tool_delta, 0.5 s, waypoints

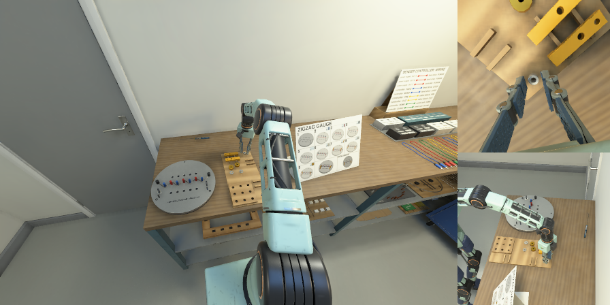R 100 663 717, 0 100 0, -95 0 32, 28. Base. Camera 693, 0 69 72, 100 0 0

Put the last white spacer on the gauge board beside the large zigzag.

R500500508500500500480 B500500500
